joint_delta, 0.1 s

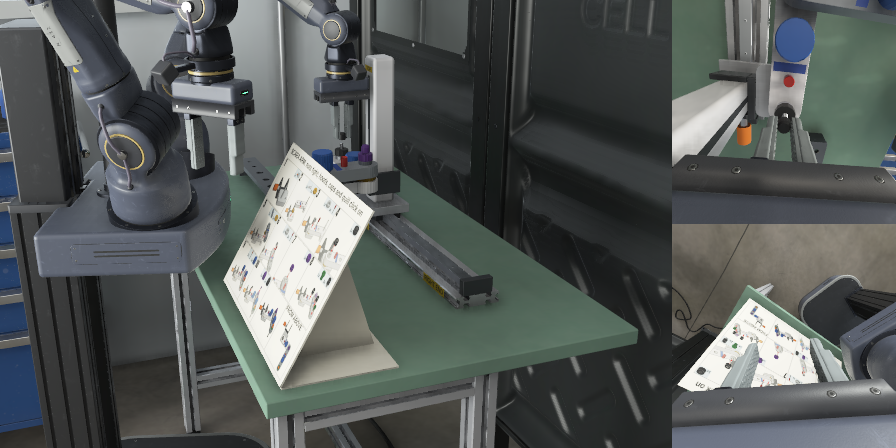R joints 16 -23 -14 118 -23 75 97, 209 -401 332, 0 0 -100, -84 54 0, 60. L joints 17 23 27 111 -36 58 -41, 413 208 221, 0 0 -100, -95 -30 0, 15. Torso joints 581. Base. Camera 346 -1575 664, 3 94 -34, 100 -3 -2

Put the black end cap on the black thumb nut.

L501501498503498496501492
